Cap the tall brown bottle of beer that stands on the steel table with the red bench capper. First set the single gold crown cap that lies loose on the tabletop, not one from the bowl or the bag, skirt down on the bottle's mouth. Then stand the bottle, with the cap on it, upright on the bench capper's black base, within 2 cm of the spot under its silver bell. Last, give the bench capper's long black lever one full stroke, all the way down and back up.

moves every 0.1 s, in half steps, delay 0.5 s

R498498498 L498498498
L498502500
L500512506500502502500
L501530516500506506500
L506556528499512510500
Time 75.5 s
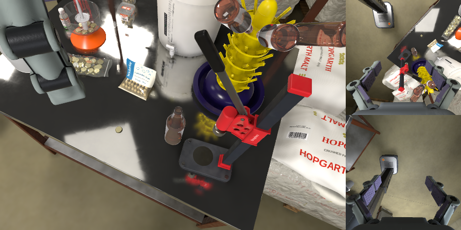C562 R563584114500600500536500407106e492515073 L478537286500600500465500594106e413515250

L509584543499518514500
L513616553499526518500
L514644559499534522500
L514674559498542526500
L513700555496550526500
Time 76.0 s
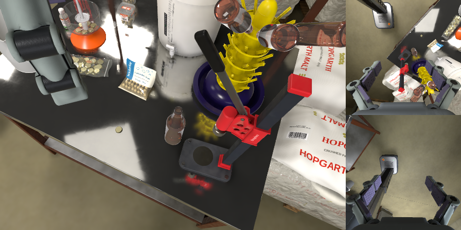C562 R563584113500600500536500407106e493515074 L478540287498600500466500594106e414516252

L509724545496560526500
L504744530495570524500
L499756518493580522500
L496756508495590518500
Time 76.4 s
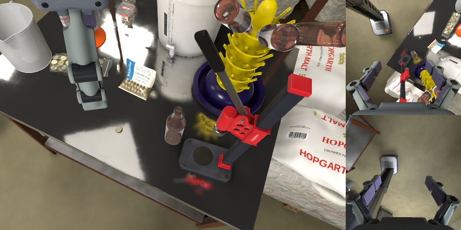C562 R563584113500600500536500407106e493515074 L480555294490599499477499597106e416521259

L493740510497596512500
L499716512504600506500
L507694512508600500500e474664528
L516674505512600497500e469670512
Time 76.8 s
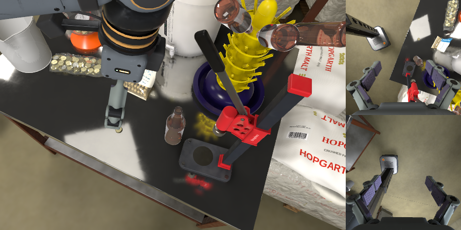C562 R563584114500600500536500407106e492515073 L482588303476597501507500600106e419535273

L524660493514598495500e462676494
L533642482518596493500e463670476
L538626470521592491500
L540604460525586491500
